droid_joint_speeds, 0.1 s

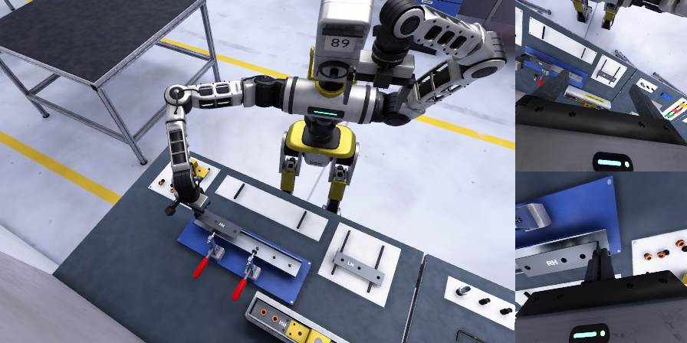R joints 108 66 -122 95 -84 74 40, 439 -384 97, 0 0 -100, -24 -97 0, 3. L joints 163 24 -106 81 -25 115 -117, 260 102 553, 0 0 -100, 0 100 0, 110. Torso joints 452. Base. Camera 855 -2 1067, -54 -18 -82, -25 97 -5

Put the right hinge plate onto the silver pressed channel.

[-0.11, -0.03, -0.01, -0.16, 0.01, -0.10, -0.12, 1.00, 0.00, 0.00, 0.00, 0.00, 0.00, 0.00, 0.00, 0.00, -0.001, 0.000, 0.000, 0.00]
